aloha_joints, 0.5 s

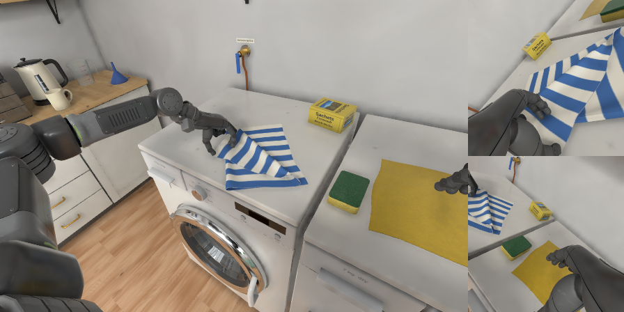R joints 112 47 -81 124 -104 71 -115, 459 -71 144, 2 20 -98, 94 34 9, 96, tips 15 -13 123, 21 106 124, 4 106 126, -13 107 121, -28 101 104. L joints 117 77 -113 87 112 -44 -26, 551 441 19, 10 -5 -99, -89 45 -11, 48, tips 15 -15 125, 24 -78 125, 6 -78 125, -10 -40 66, -21 -39 60. Torso joints 186. Head 36 32. Camera 146 55 429, 59 50 -63, 58 -81 -9
[2.050, 1.346, -1.978, 1.521, 1.954, -0.773, -0.456, 0.50, 0.015, -0.015, 0.125, 0.024, -0.078, 0.125, 0.006, -0.078, 0.125, -0.010, -0.040, 0.066, -0.021, -0.039, 0.060, 1.954, 0.816, -1.408, 2.160, -1.820, 1.239, -2.010, 1.00, 0.015, -0.013, 0.123, 0.021, 0.106, 0.124, 0.004, 0.106, 0.126, -0.013, 0.107, 0.121, -0.028, 0.101, 0.104, 0.186, 0.634, 0.552]

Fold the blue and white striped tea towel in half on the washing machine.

[2.041, 1.342, -1.979, 1.515, 1.961, -0.769, -0.465, 0.37, 0.015, -0.022, 0.125, 0.024, -0.071, 0.125, 0.006, -0.071, 0.125, -0.010, -0.040, 0.066, -0.021, -0.039, 0.060, 1.954, 0.814, -1.409, 2.157, -1.820, 1.238, -2.011, 1.00, 0.015, -0.013, 0.123, 0.021, 0.106, 0.125, 0.004, 0.106, 0.125, -0.012, 0.107, 0.121, -0.028, 0.104, 0.102, 0.185, 0.632, 0.552]
